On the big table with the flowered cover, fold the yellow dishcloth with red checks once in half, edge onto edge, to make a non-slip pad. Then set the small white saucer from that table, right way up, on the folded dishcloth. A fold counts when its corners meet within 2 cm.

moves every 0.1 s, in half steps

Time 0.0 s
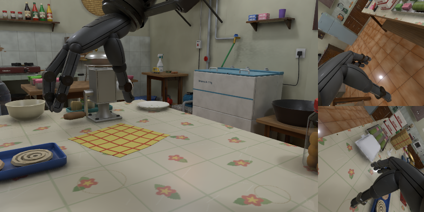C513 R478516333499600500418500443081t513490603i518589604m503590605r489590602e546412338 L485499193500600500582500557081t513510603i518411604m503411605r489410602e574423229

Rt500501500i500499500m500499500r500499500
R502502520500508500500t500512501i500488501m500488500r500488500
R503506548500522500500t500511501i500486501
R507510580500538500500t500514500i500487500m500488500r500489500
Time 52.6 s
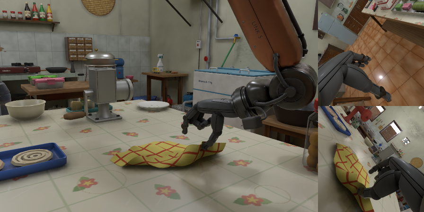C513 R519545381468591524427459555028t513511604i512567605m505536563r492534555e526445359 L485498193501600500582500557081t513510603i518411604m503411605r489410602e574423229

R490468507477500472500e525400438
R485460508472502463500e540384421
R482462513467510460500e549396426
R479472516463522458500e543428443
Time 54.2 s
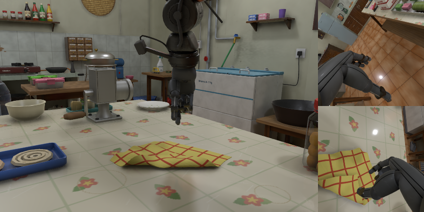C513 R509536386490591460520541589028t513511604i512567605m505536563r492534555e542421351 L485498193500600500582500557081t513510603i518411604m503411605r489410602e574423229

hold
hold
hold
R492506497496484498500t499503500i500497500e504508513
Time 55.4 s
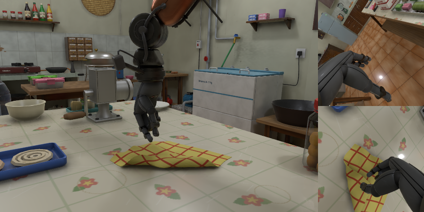C513 R495544380534579449458561567012t513522604i513556605m505536562r492534555e544438369 L485498193500600500582500557081t513510603i518411604m503411605r489410602e574423229

R477514489490460498500i499506501e498546528
R488508495494478500500e498526515
hold
R500498500500500500500
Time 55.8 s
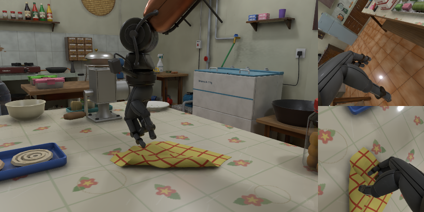C513 R493546379542577451450564558018t513518605i513560605m505536563r492534556e543444372 L485498193500600500582500557081t513510603i518411604m503411605r489410602e574423229

hold
hold
R496508493499500499500
R491518484496500496500
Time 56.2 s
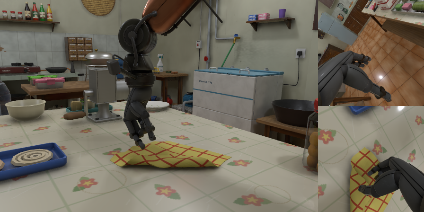C513 R492547378543576451450565558018t513518605i513560605m505536563r492534556e543445372 L485498193500600500582500557081t513510603i518411604m503411605r489410602e574423229

R486524475493500495500
R485524471495500497500
R496516474497500497500
R508508479
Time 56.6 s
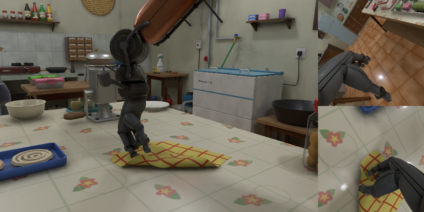C513 R491551373545573449452568555018t513518605i513560605m505536563r492534556e539449373 L485499193501600500582500557081t513510603i518411604m503411605r489410602e574423229

R515502484
R516498488
R517494498
R519494507
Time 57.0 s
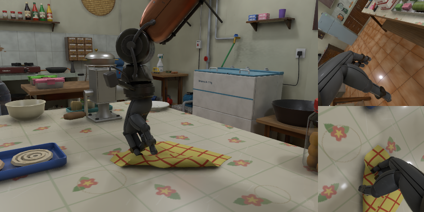C513 R494551371545573449452568556018t513518605i513560605m505536563r492534556e541447372 L485498193501600500582500557081t513510603i518411604m503411605r489410602e574423229

R522496513
R525498516
R524498518
R526500520
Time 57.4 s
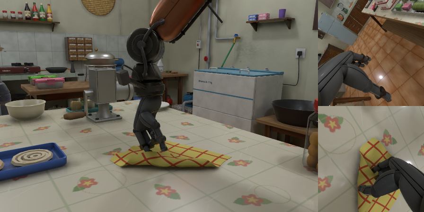C513 R499550375545573449452568556018t513518605i513560605m505536563r492534556e544445373 L485498193501600500582500557081t513510603i518411604m503411605r489410602e574423229

R526500520
R524500518
R526500517
R526500517
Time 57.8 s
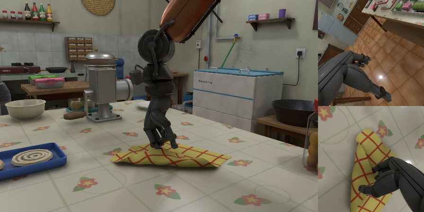C513 R504551378545573449452568556018t513518605i513560605m505536563r492534556e548444375 L485498193501600500582500557081t513510603i518411604m503411605r489410602e574423229

R522500515
R518500511
hold
hold
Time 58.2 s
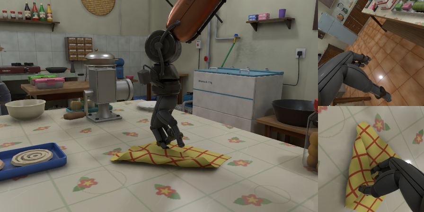C513 R508551381545573449452568556018t513518605i513560605m505536563r492534556e550443376 L485498193501600500582500557081t513510603i518411604m503411605r489410602e574423229

R500498500
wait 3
R504500502t500507500i500495500
R508500503
R511500506t500507500i500494500
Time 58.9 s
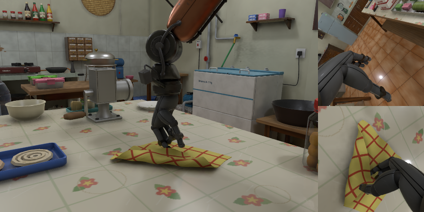C513 R509551381545573449452568556012t513522605i513557606m505536563r492534556e550443376 L485498193501600500582500557081t513510603i518411604m503411605r489410602e574423229

R511498506t500506500i500494500
R510498505t500506500i501494500
R508500506t500506500i501494500
Rt500506500i501494500
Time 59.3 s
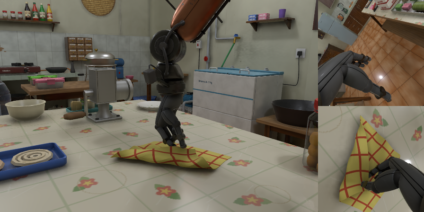C513 R511551382545573449452568555002t513529605i513550606m505536563r492534556e552443376 L485498193501600500582500557081t513510603i518411604m503411605r489410602e574423229

Rt500506500i501494500
Rt500506500i501494500
R499498501t500507499i501494499
Rt499507499i500494498
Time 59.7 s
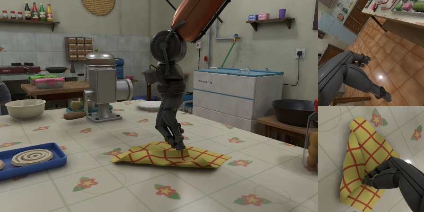C513 R511551383545573449452568556000t513534605i514545606m505536563r492534556e552443376 L485498193501600500582500557081t513510603i518411604m503411605r489410602e574423229

Rt500506499i501494498
Rt501507498i501493498m500500499r500500499
R501500499501502501500t502514495i502487495m500500497r500500497
R500494494512506508500t502518493i503482493
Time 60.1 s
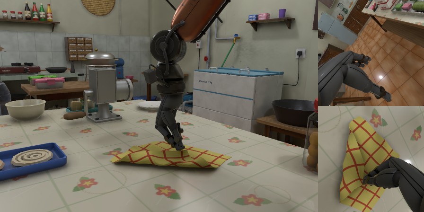C513 R510551383545573449452568556000t512536605i514544606m505537562r492534555e552443376 L485498193501600500582500557081t513510603i518411604m503411605r489410602e574423229

R501488489523512514500t502518493m500500497
R501484483527516519500m500500497r500500498
R501484483531518520500r500500498
R501486483530516519500i503484493m500500497r500500498
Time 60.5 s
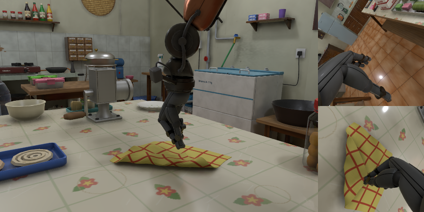C513 R510549381531585458452552570000t510537605i514542605m505537558r492534552e548431366 L485498193500600500582500557081t513510603i518411604m503411605r489410602e574423229

R499488484522512515500r500500498
R500492492515510511500m500500497r500500498
R502494496512510508500r500500498
R503496492511508506500t503504499i500496499m500501500r500501499e479490468
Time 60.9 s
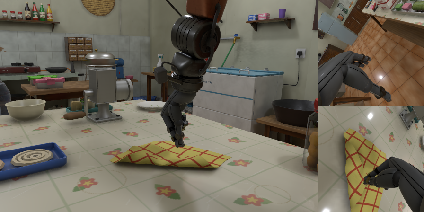C513 R510547378518594471454534582000t510537605i514542605m505537555r492534550e541425354 L485498193501600500582500557081t513510603i518411604m503411605r489410602e574423229

R500494492511508506500i500497499m500500503r500501502e497492484
R499494493512508508500t502501499i500499500m500500504r500500503
R500494494512510508500m500499504r500499504
R498492483521520508500i501498499m500500503r500499503
